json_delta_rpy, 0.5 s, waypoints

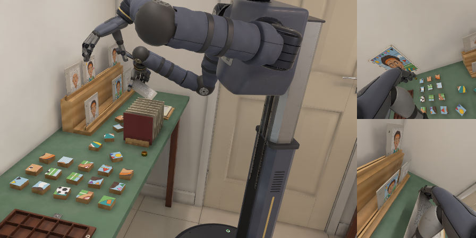R 398 -496 924, 22 -12 -97, -37 -93 3, 96, tips 16 -21 118, 21 116 118, 4 110 123, -13 113 118, -28 106 101. L 508 -29 1182, 0 0 -100, -100 0 0, 96, tips 15 12 123, 21 -106 124, 4 -106 125, -13 -107 122, -28 -104 102. Base. Camera 466 1025 1470, -17 -89 -42, -98 15 8

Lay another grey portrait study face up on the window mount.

{"right": {"position": {"x": -45.6, "y": -16.2, "z": -35.6}, "rotation": {"roll": 7.9, "pitch": 19.6, "yaw": 0.9}, "thumb": {"thumb_x": -1.9, "thumb_y": 3.6, "thumb_z": 1.2}, "index": {"index_x": 0.1, "index_y": -4.8, "index_z": 2.4}, "middle": {"middle_x": 0.3, "middle_y": -4.0, "middle_z": 1.0}, "ring": {"ring_x": 0.3, "ring_y": -3.4, "ring_z": 1.2}, "little": {"little_x": 0.0, "little_y": 0.2, "little_z": -0.1}}, "left": {"position": {"x": 0.0, "y": -0.1, "z": 0.0}}}
